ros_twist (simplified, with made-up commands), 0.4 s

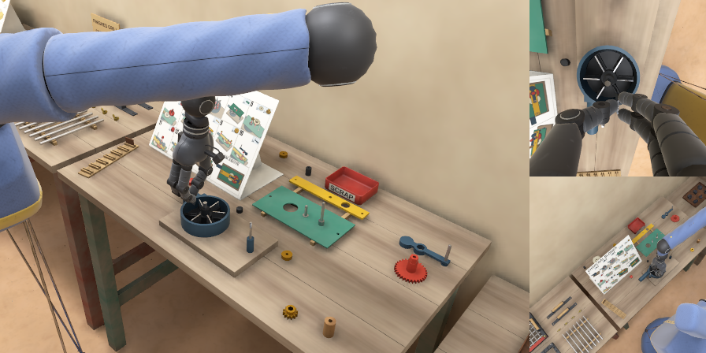R 510 -169 116, -5 11 -99, -98 -21 3, 0, tips 0 -11 176, 15 10 178, -15 11 178. Base. Camera -59 -1086 889, 55 62 -56, 76 -65 4

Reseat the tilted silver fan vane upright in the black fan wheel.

twist: {linear: {x: -0.007, y: 0.004, z: 0.008}, angular: {x: -0.09, y: 0.01, z: -0.72}}
gripper: {position: 0.000}
thumb: {thumb_x: 0.000, thumb_y: 0.000, thumb_z: 0.000}
index: {index_x: 0.000, index_y: 0.000, index_z: 0.000}
middle: {middle_x: 0.000, middle_y: 0.000, middle_z: 0.000}
cmd_vel: {linear: {x: 0.000, y: 0.000}, angular: {z: 0.000}}
